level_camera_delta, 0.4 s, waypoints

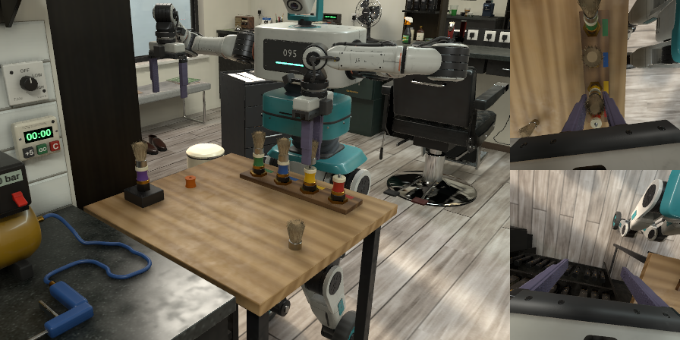R -295 362 1635, 0 100 0, 80 0 -61, 128. L 147 432 1170, 0 100 0, 58 0 81, 37. Base. Camera 542, 0 37 93, 100 0 0

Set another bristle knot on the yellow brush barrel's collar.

R500500500 L501504499500499500493
